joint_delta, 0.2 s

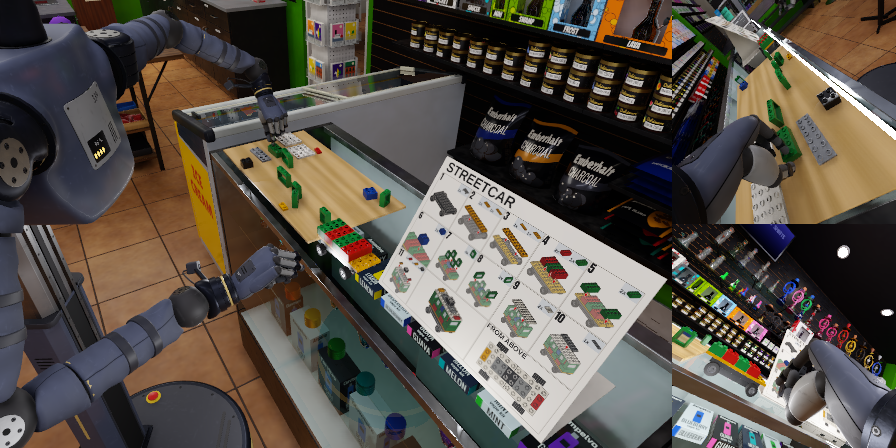R joints 0 36 -53 114 -91 -33 112, 455 -50 73, 79 37 -50, 45 21 87, 0, tips 21 44 80, 17 48 125, 6 43 74, -10 40 66, -22 39 60. L joints 84 89 -122 60 152 -68 -114, 336 625 43, 1 0 -100, -51 86 -1, 5, tips 15 -33 125, 15 -62 126, 7 -43 74, -10 -40 66, -22 -39 59. Torso joints 865. Base. Camera 511 -748 674, 2 82 -58, 100 -3 0

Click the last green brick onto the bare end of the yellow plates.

R500499500500502501496500t500501500i500500500m500500500r500500500l500500500 L487492493470518487477499t500500499i500503499m500500500r500500499l500500499 B500500500
